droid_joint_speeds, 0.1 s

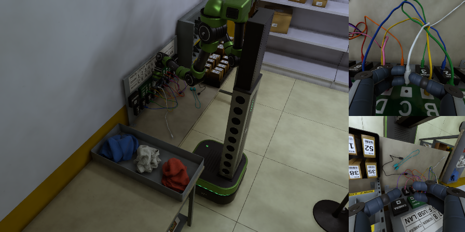R joints 39 -17 143 -1 -108 -138, 299 -323 366, 10 46 -88, -24 87 43, 22, tips 0 -20 130, 12 18 131, -12 19 130. L joints -23 12 81 -36 -102 -74, 516 104 186, 5 -6 -100, 5 100 -5, 5, tips 0 12 128, 12 -11 130, -12 -10 132. Torso joints 811. Base. Camera -442 1606 1490, 35 -65 -67, -88 -48 1

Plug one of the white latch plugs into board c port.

[0.00, 0.00, 0.00, 0.00, 0.00, 0.00, 0.83, 0.000, 0.000, 0.000, 0.000, 0.000, 0.000, 0.000, 0.000, 0.000, 0.01, 0.05, -0.04, 0.00, 0.02, 0.05, 1.00, 0.000, 0.000, 0.000, 0.000, 0.000, 0.000, 0.000, 0.000, 0.000, 0.000, 0.000, 0.000, 0.00]
